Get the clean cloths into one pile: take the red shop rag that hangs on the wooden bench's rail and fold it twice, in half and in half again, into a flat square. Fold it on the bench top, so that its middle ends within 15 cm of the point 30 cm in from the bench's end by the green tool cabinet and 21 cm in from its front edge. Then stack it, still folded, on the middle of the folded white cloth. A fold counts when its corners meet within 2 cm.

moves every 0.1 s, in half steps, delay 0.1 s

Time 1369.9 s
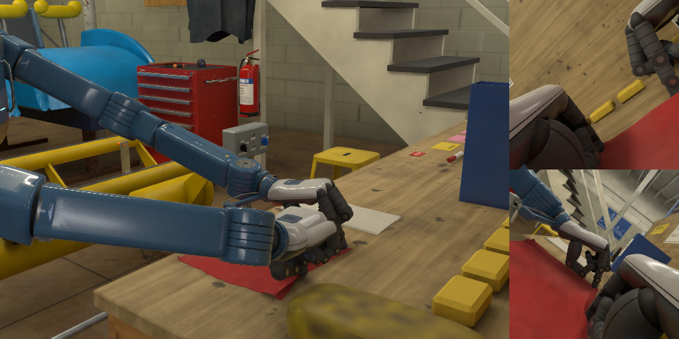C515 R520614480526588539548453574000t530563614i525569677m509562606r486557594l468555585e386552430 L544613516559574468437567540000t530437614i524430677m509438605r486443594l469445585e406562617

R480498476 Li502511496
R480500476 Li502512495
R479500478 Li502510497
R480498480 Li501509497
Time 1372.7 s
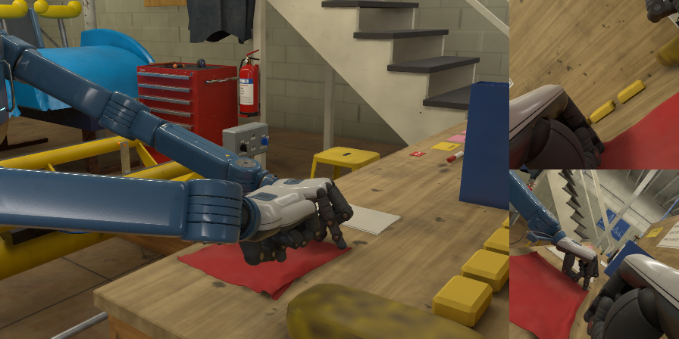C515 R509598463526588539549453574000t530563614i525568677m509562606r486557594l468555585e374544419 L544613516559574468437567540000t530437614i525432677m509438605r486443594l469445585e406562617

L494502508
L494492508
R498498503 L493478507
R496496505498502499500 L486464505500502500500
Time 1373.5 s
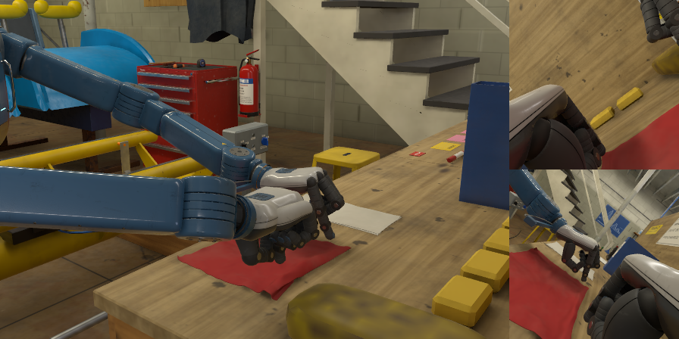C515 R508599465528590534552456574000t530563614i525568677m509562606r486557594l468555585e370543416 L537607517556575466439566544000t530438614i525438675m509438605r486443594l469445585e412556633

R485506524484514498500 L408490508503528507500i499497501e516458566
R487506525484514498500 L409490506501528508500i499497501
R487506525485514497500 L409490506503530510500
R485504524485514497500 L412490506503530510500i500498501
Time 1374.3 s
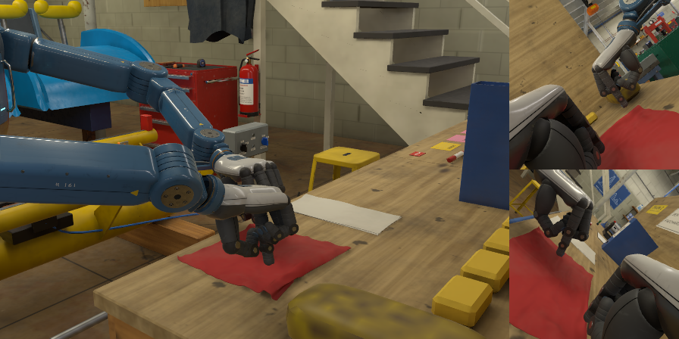C515 R503604473534594508565470570000t530563614i525568677m509562606r486557594l468555585e363533410 L500604517535580451455560566000t530437614i525433677m509438605r486443594l469445585e415544660

R484522516494504498500 L463530486502512504500
R489516512496504499500 L476526492500508503500
R494512505 L490518497
R496508505 L496518502
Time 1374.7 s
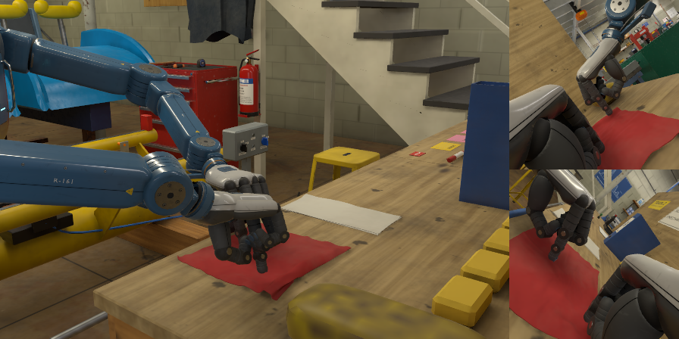C515 R500609475535593502568473568000t530563614i525568677m509562606r486557594l468555585e362533410 L492611513529581449460558570000t530437614i525432677m509438605r486443594l469445585e414546659

R498506503 L496514502
R498504503 L496510502
hold
Li500501500
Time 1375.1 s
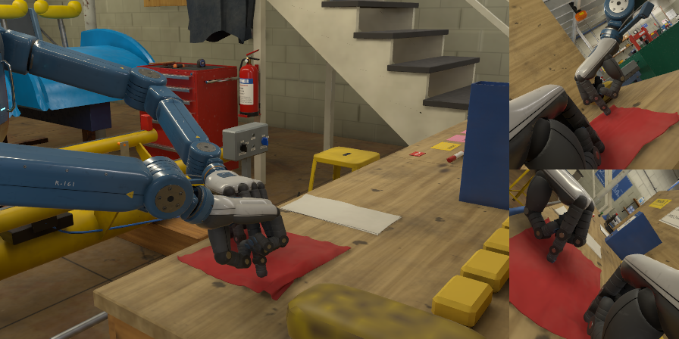C515 R500611475535594502568473568000t530563614i525568677m509562606r486557594l468555585e363533410 L491614513528581449460559570000t530437614i525431677m509438605r486443594l469445585e413549659

hold
hold
R499506502
R500512500
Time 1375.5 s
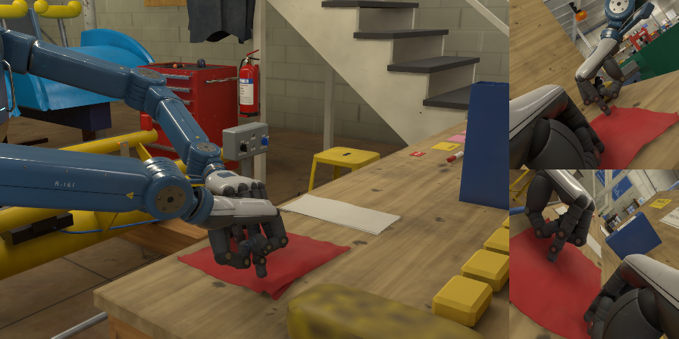C515 R500611475535594502568473568000t530563614i525568677m509562606r486557594l468555585e363533410 L491613513528581449460559570000t530437614i525432677m509438605r486443594l469445585e413549659

R503510492 Li499501500
R508500481
R510498475i500499500
R510498475 Li500503499
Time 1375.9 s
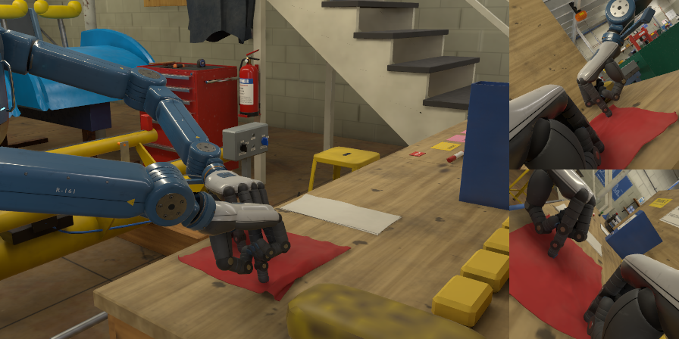C515 R501613473535594502568473568000t530563614i525569677m509562606r486557594l468555585e363534411 L491614513528581449460559570000t530437614i524431677m509438605r486443594l469445585e413549659

R510498475 Li500501500
R510498475e513504507 Li500502499
R510498475i499501500 Li500502499
R512498477 Li500503499
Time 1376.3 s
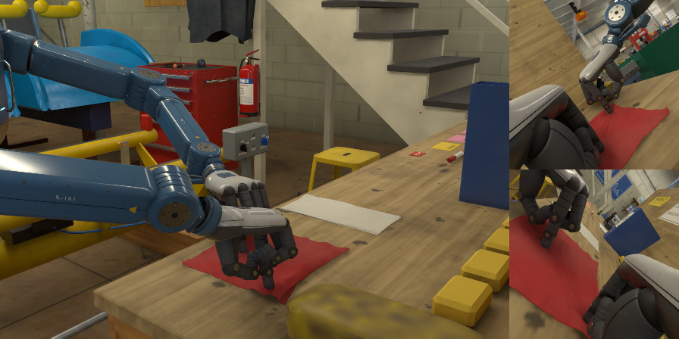C515 R504613468535594502568473568000t530563614i525567676m509562606r486557594l468555585e364535411 L491614513528581449460559570000t530437614i524431677m509438605r486443594l469445585e413549659

R512498477 Li499500500
R512498477i499503501
R511498478 Li500501499
R511498478i499504501 Li500502499
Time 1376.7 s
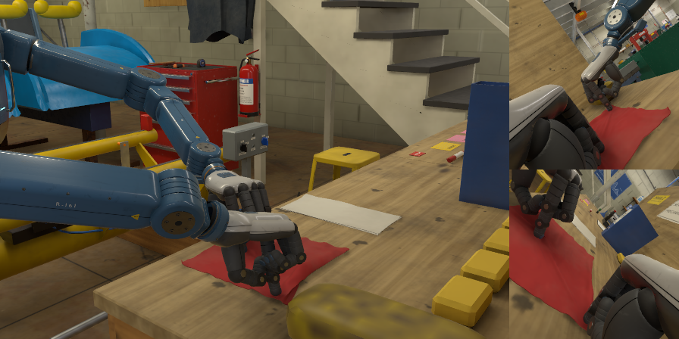C515 R507613462535594502568473568000t530562614i525566676m509562606r486557594l468555585e365536412 L491614513528581449460559570000t530437614i524432677m509438605r486443594l469445585e413549659

R512498477 L499506502
R510498475 Li499500500
R510498475i499504501 Li499499500
R511496478
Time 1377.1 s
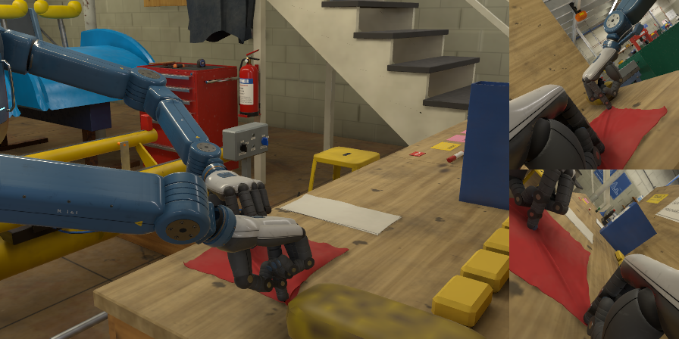C515 R510613457535594502568473568000t530562614i525566676m509562606r486557594l468555585e366537413 L492613513528581449460559570000t530437614i524433677m509438605r486443594l469445585e413549658

R507488487i499505502
R501476496
R499462502i499503501 Li499498501
R497458508i500498500
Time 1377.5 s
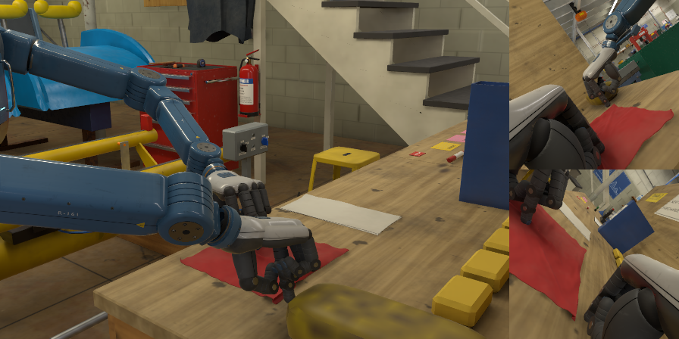C515 R511611453535594502568473568000t530563614i524570678m509562606r486557594l468555585e366537413 L492613513528581449460559570000t530437614i525433677m509438605r486443594l469445585e413549659

R495472534e510490503
R494490563e515494506 Li499500500
R496496578i500499500e520500510
R494496580i500498500e522502511
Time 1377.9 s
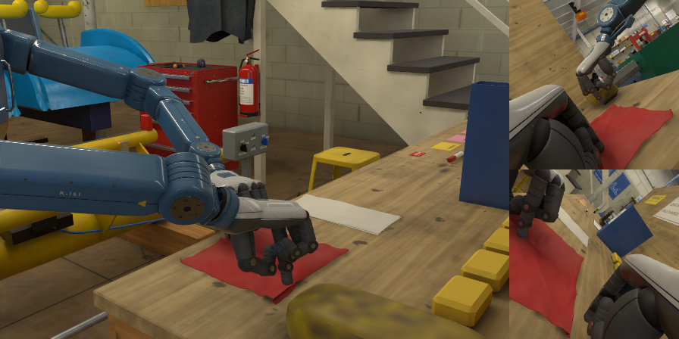C515 R511606460535594502568473568000t530563614i524568677m509562606r486557594l468555585e367534412 L491614513528581449460559570000t530437614i524431677m509438605r486443594l469445585e413549659

R491496577i500499500e522500511
R492496576
R493498579 Li500501499
R493500574
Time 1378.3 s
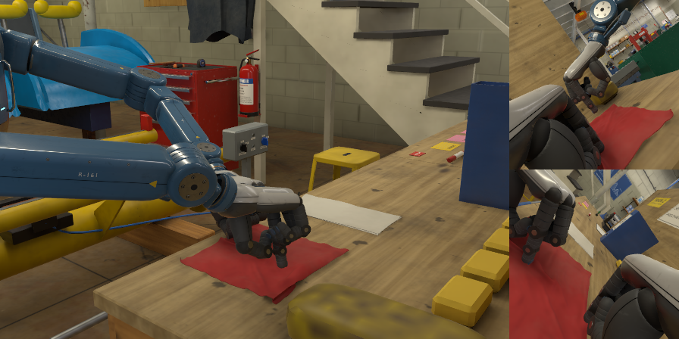C515 R510606477535594502568473568000t530563614i524568677m509562606r486557594l468555585e370534414 L491614513528581449460559570000t530437614i524431677m509438605r486443594l469445585e413549659

R494508545 Li500502499
R496516516 Li500504499
R496522502
R497524500 Li501506498
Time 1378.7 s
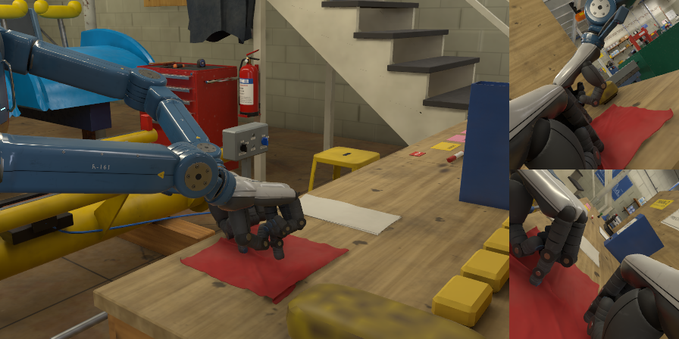C515 R509608487535594502568473568000t530563614i524568677m509562606r486557594l468555585e373535416 L491614513528581449460559570000t530437614i524430677m509438605r486443594l469445585e413549658

R499520502 Li500504499
R499516502
R505508494
R512500484
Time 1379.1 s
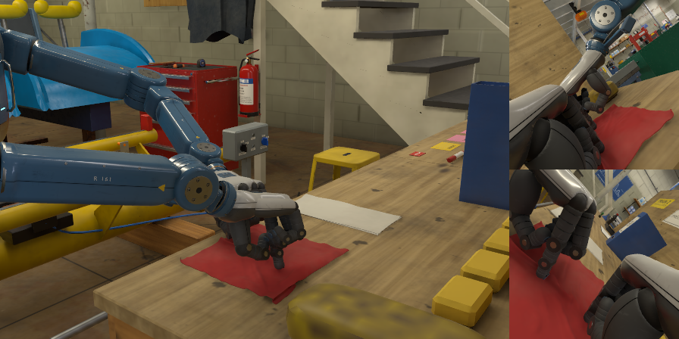C515 R509613487535594502568473568000t530563614i524568677m509562606r486557594l468555585e373537416 L491613513528581449460559570000t530437614i524432677m509438605r486443594l469445585e413549659

R516498477
R517498480
R517498480
R517496480
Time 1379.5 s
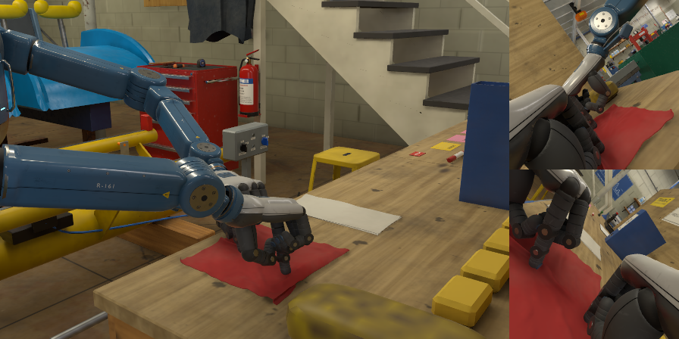C515 R513613482535594502568473568000t530563614i524568677m509562606r486557594l468555585e374538417 L492613513528581449460559570000t530437614i524432677m509438605r486443594l469445585e413549658

R518498478i500501500
R517498480
R517498480
R517498480i500499500 Li500502499
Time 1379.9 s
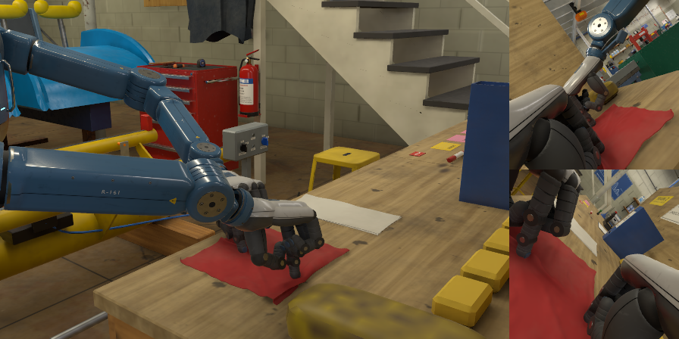C515 R517613478535594502568473568000t530563614i525568677m509562606r486557594l468555585e376539419 L492613513528581449460559570000t530437614i524432677m509438605r486443594l469445585e413549658

R509498487
Ri500499500
Ri500501500 Li499500500
hold
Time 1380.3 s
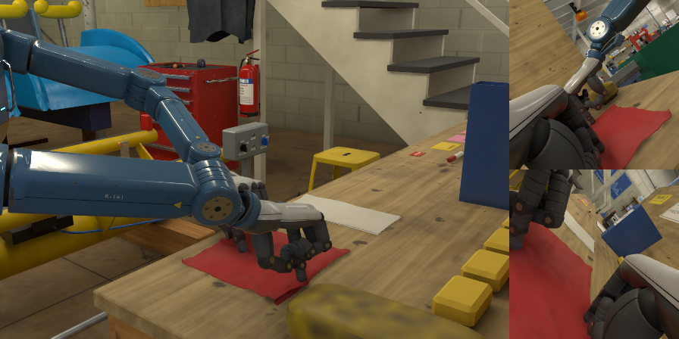C515 R519613475535594502568473568000t530563614i525567677m509562606r486557594l468555585e377540420 L492613513528581449460559570000t530437614i525433677m509438605r486443594l469445585e413549658

R500500500
R506500492i499503501e513504509 Li500501499
R513498485e518506513
R518498478i499504501e517510514
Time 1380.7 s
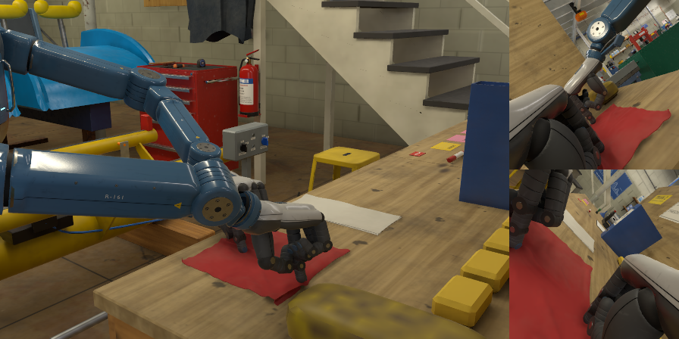C515 R520613474535594502568473568000t530562614i525565676m509562606r486557594l468555585e377540420 L491614513528581449460559570000t530437614i524431677m509438605r486443594l469445585e413549658

R517498480 Li500499500
R509486487i499503501
R501474498
R498460503i500502501
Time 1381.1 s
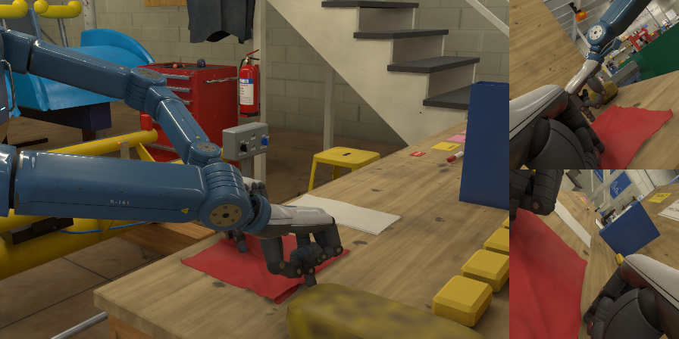C515 R523613470535594502568473568000t530562614i525566676m509562606r486557594l468555585e379541421 L492613513528581449460559570000t530437614i525433676m509438605r486443594l469445585e413549658

R497458508 Li499498501
R490472537
R483490569
R481498585e516494509 Li500500499
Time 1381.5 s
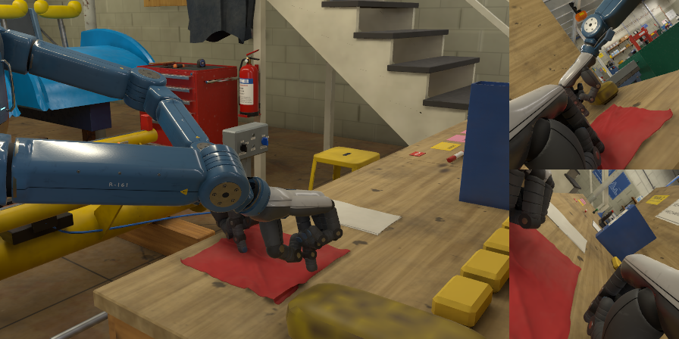C515 R523606473535594502568473568000t530563614i525568677m509562606r486557594l468555585e379538420 L491614513528581449460559570000t530437614i524431677m509438605r486443594l469445585e413549659

R481496588e519494511
R480496586e522498514 Li500501499
R480500579 Li499498500
R487508549
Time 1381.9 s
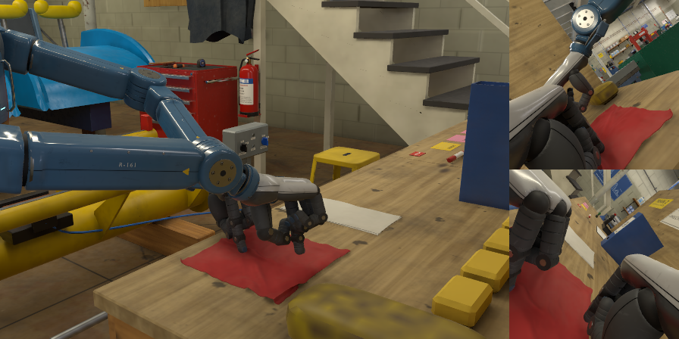C515 R519606491535594502568473568000t530563614i525568677m509562606r486557594l468555585e381536421 L492613513528581448460559570000t530437614i524432677m509438605r486443594l469445585e413549658

R493518520 Li499497501
R496524502 Li499496501
R497522500
R499520502 Li499498500
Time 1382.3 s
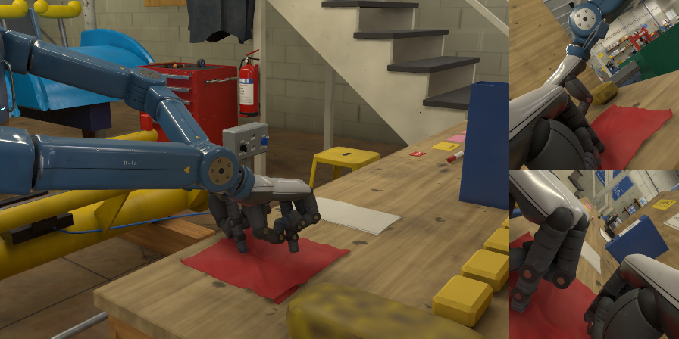C515 R517610497535594502568473568000t530563614i525568677m509562606r486557594l468555585e382538422 L491614513528581449460559570000t530437614i524431677m509438605r486443594l469445585e413549659

R499516502 Li499497501
R508508496 Li499496501
R519500491
R524498490 Li499498500
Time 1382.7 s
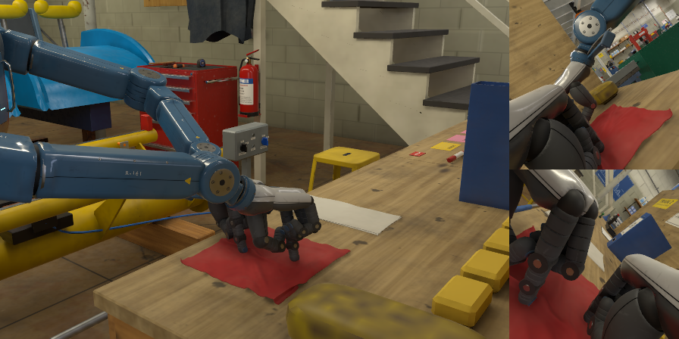C515 R518613496535594502568473568000t530563614i525568677m509562606r486557594l468555585e383539423 L491614513528581449460559570000t530437614i524430677m509438605r486443594l469445585e413549659

R524498490 Li499497500
R523498489i500499500 Li499496501
R523498489 Li499495501
R524498490
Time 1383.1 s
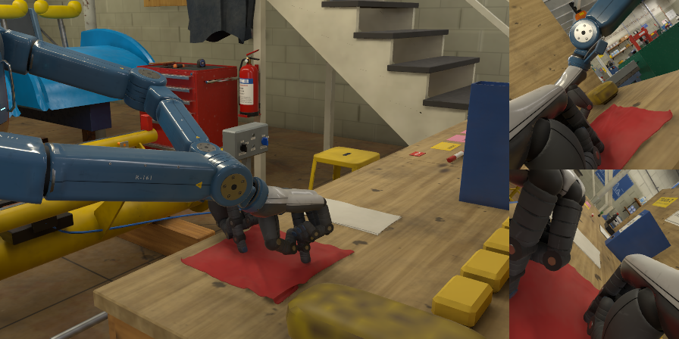C515 R524613494535594502568473568000t530563614i525568677m509562606r486557594l468555585e386540426 L491614513528581449460559570000t530437614i524431677m509438605r486443594l469445585e413549659

R524498490i499501500 Li499495501
R524498488i499502501
R524498488i499503501 Li499494501
R524496490
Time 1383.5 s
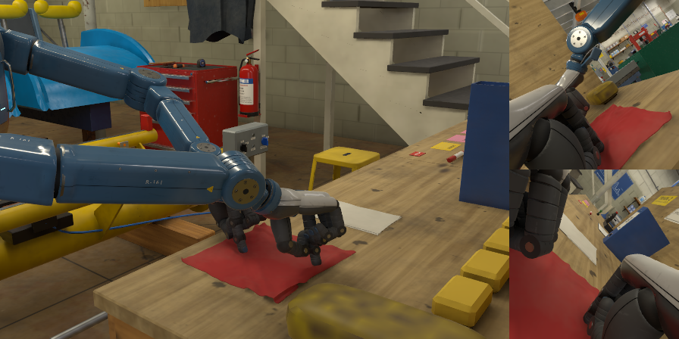C515 R529613491535594502568473568000t530562614i525566676m509562606r486557594l468555585e389542429 L491614513528581449460559570000t530437614i524431677m509438605r486443594l469445585e413549659

R525498489i499503501 Li498494501
R524498488i499503501e521508522 Li499494501
R521496491e524502522
R512486494e517500514 Li499497500
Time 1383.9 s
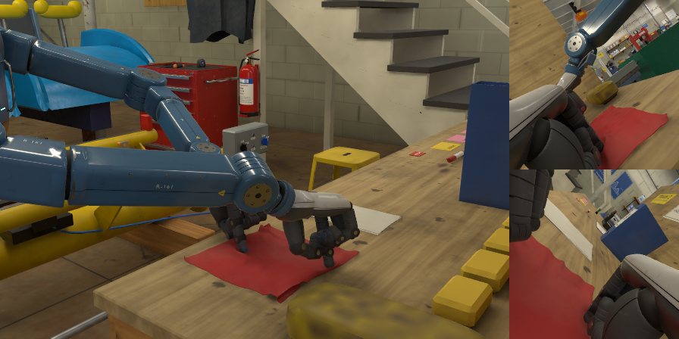C515 R535613489535594503568473568000t530563614i524567677m509562606r486557594l468555585e392543432 L492614513528581449460559570000t530437614i524428678m509438605r486443594l469445585e413549658

R503476500 Li499496501
R498462503i500499500
R494456498
R475458480 Li499498500
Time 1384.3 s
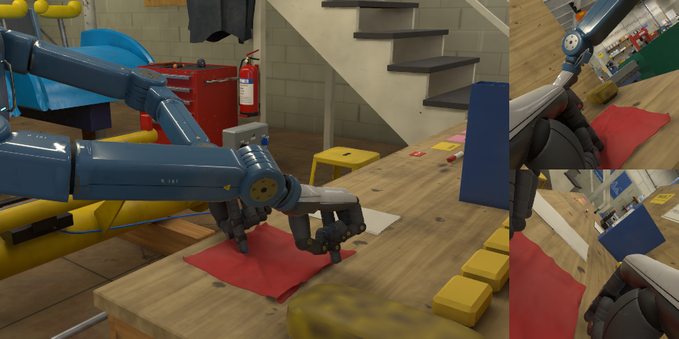C515 R537609488535594502568473568000t530563614i524569677m509562606r486557594l468555585e393541433 L492614513528581449460559570000t530437614i524428678m509438605r486443594l469445585e413549659

R455464460
R445466450
R445466450 L497504500i499499500
R446466451e456480466
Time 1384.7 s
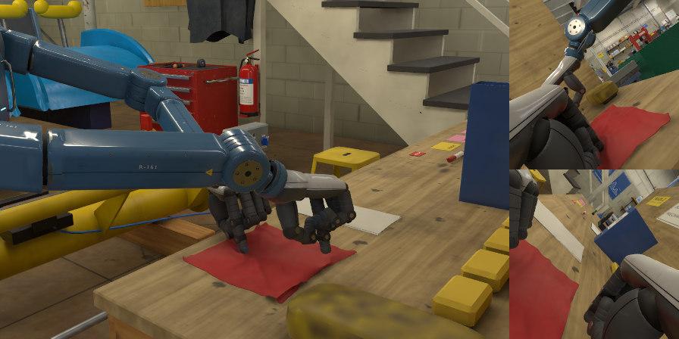C515 R529601480536593502568473568000t530563614i524568677m509562606r486557594l468555585e385537424 L492614513528581449460559570000t530437614i524428678m509438605r486443594l469445585e413550659

R451468455 Li499497500
R468478472
R489492492
hold
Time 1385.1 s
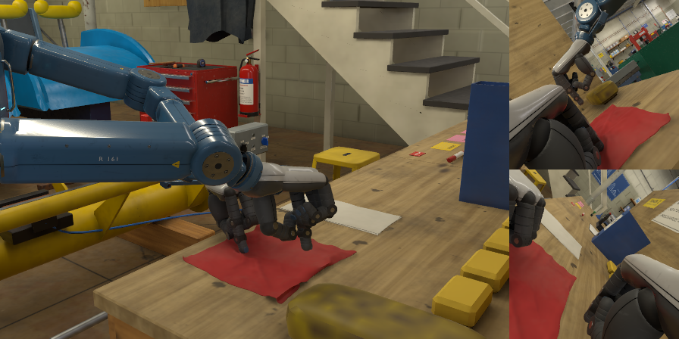C515 R520595471536593502568472568000t530563614i524568677m509562606r486557594l468555585e375533417 L492614513529581449460559570000t530437614i524429678m509438605r486443594l469445585e413550658

L498504503
hold
hold
R496496502
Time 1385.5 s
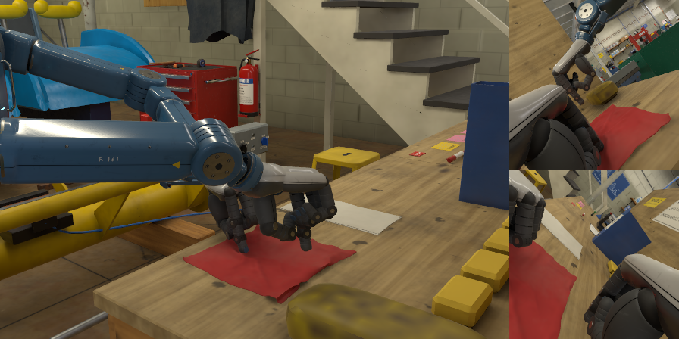C515 R520596471535594502568473568000t530563614i524568677m509562606r486557594l468555585e376533417 L492614513528581449460559570000t530437614i524429678m509438605r486443594l469445585e413550658

R496494502 L496504502
hold
hold
hold
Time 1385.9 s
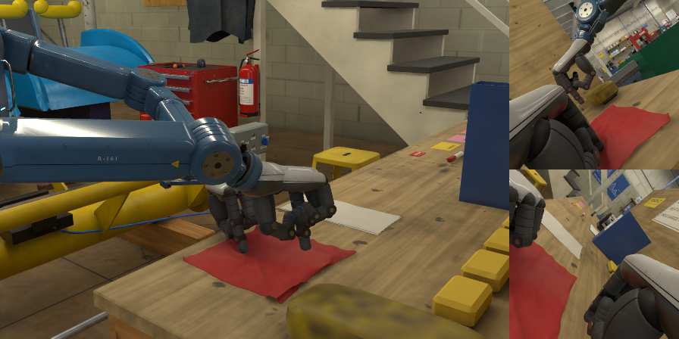C515 R520595470535594502568473568000t530563614i524568677m509562606r486557594l468555585e375533417 L492614513529581449460559570000t530437614i524429678m509438605r486443594l469445585e413550659

L497494500
L496484502
L498478503
L498474506i500498501
L493482517i500499500
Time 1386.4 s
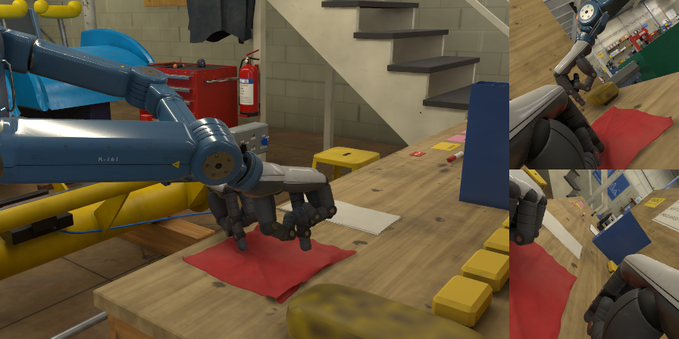C515 R520595470535594502568473568000t530563614i524568677m509562606r486557594l468555585e375533417 L492612513528581449460559570000t530437614i524431677m509438605r486443594l469445585e414547659

L488492533i500501500
L487496542
L487498542
L486498539
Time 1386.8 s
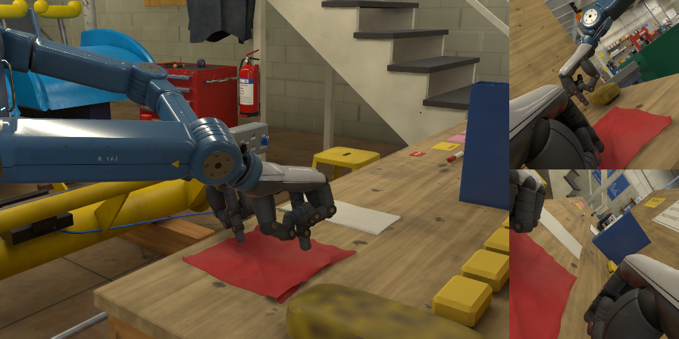C515 R520595470535594502568473568000t530563614i524568677m509562606r486557594l468555585e375533417 L490609519529581449460559570000t530437614i524431677m509438605r486443594l469445585e413545666

L487500535
L492506524
L494512508
L498516503
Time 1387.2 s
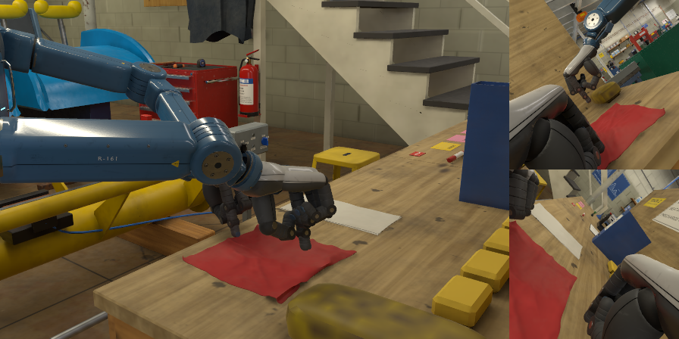C515 R520595470535594502568473568000t530563614i524568677m509562606r486557594l468555585e375533417 L487610526529581449460559570000t530437614i524432677m509438605r486443594l469445585e411546673

L499514502
L499510502
L496504502
L496504502
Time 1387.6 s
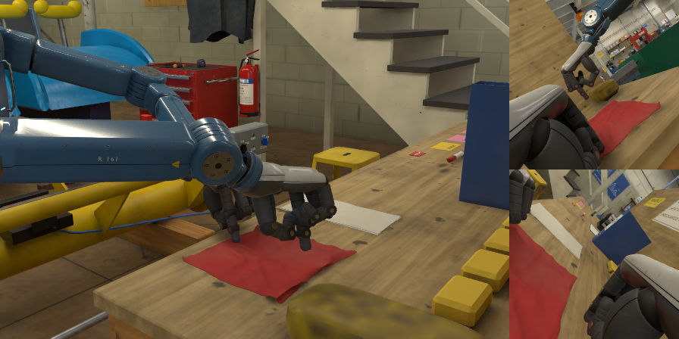C515 R520595470535594502568473568000t530563614i524568677m509562606r486557594l468555585e375533417 L488613526528581449460558570000t530437614i524432677m509438605r486443594l469445585e410549672

L496506502
L492506504
L485506507i500502499
L481504509
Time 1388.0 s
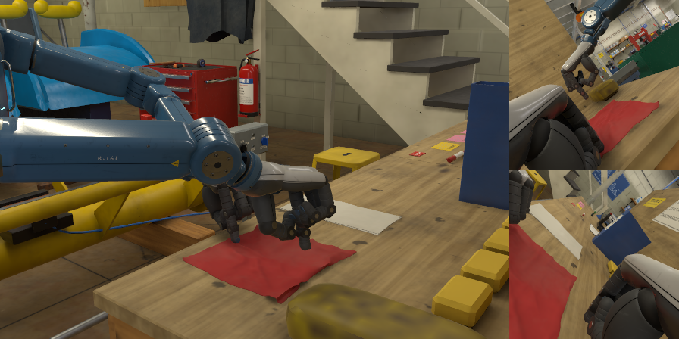C515 R520595470535594502568473568000t530563614i524568677m509562606r486557594l468555585e375533417 L487614526529581449460559570000t530437614i524430678m509438605r486443594l469445585e410550673

L481504509i501503499
L481504509i502509497
L480502508
L481502509
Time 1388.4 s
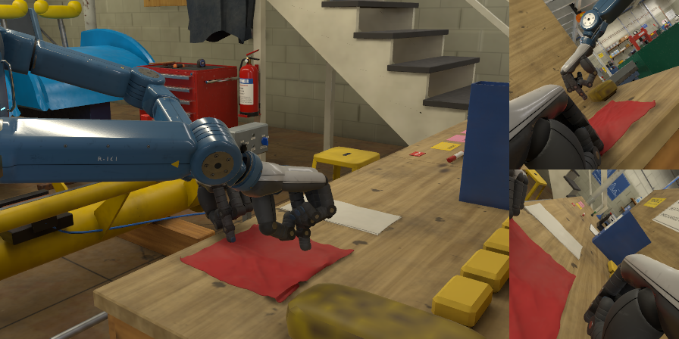C515 R520595470535594502568473568000t530563614i524568677m509562606r486557594l468555585e375533417 L484614528529581449460559570000t530437614i524428678m509438605r486443594l469445585e409550675

L483502510i500506498
L487496508i500506498
L493486503
L497478500i500503499
